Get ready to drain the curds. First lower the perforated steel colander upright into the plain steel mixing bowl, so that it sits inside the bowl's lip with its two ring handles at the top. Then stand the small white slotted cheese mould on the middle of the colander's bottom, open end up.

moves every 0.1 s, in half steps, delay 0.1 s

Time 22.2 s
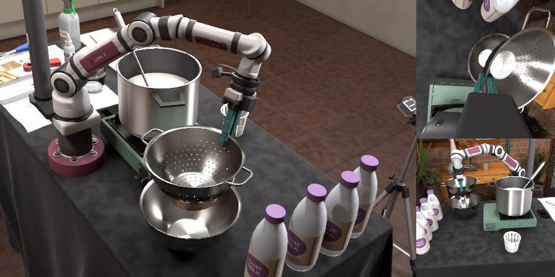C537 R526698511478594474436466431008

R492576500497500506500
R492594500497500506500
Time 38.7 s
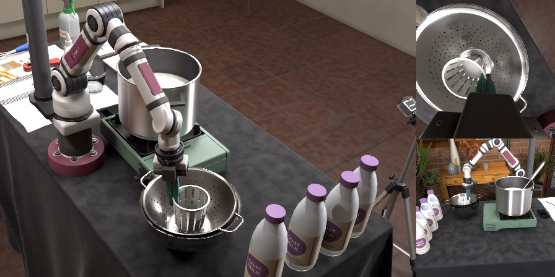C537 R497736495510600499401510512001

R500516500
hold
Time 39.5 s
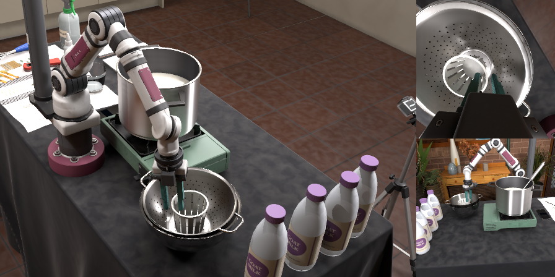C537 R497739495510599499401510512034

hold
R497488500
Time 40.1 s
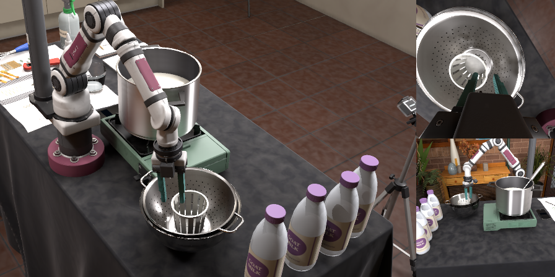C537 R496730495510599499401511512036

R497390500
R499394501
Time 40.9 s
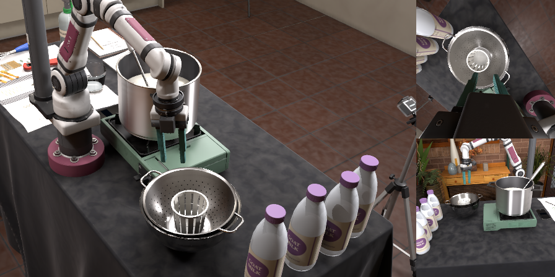C537 R495699495510599499401510512036

hold
hold
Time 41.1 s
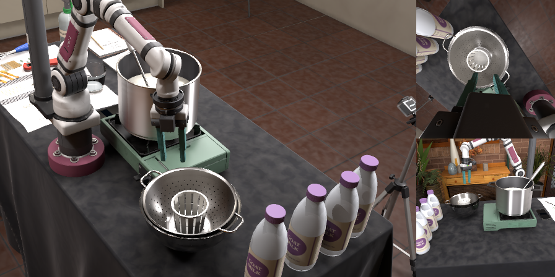C537 R495699495510599499401510512036

hold
hold
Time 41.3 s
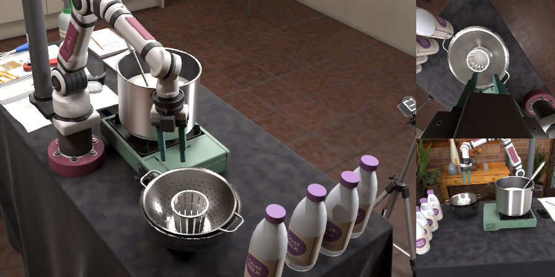C537 R495699495510599499401510512036

hold
hold
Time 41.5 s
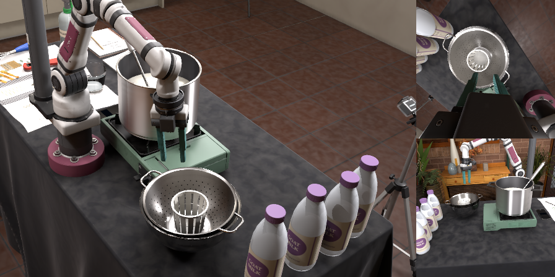C537 R495699495510599499401510512036

hold
hold
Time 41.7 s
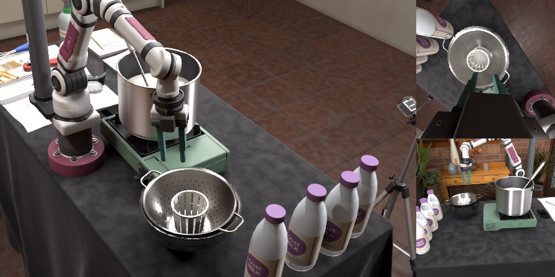C537 R495699495510599499401510512036

done
